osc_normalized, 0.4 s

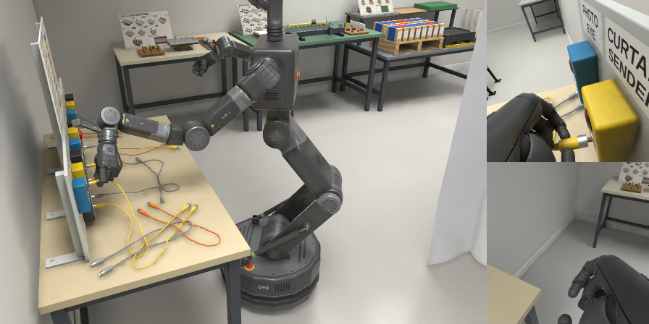R 429 -304 236, 43 36 -83, 64 -77 0, 12, tips 17 28 106, 17 66 108, 6 44 74, -10 40 66, -21 39 60. L 492 653 166, 30 27 -92, 65 -76 -1, 2, tips 15 -34 106, 18 -57 108, 7 -45 63, -10 -43 55, -22 -42 51. Base. Camera -183 1713 880, 16 -86 -48, -98 -17 -2

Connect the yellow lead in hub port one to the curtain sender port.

[-0.004, 0.001, 0.002, 0.000, 0.000, 0.000, 0.74, 0.000, 0.000, 0.000, 0.000, 0.000, 0.000, 0.000, 0.000, 0.000, 0.000, 0.000, 0.000, 0.000, 0.000, 0.000, 0.027, 0.016, 0.004, 0.047, -0.068, -0.048, 1.00, 0.000, -0.044, -0.026, 0.007, 0.046, -0.030, 0.000, 0.000, 0.000, 0.000, 0.000, 0.000, 0.000, 0.000, 0.000, 0.000, 0.000, 0.000]
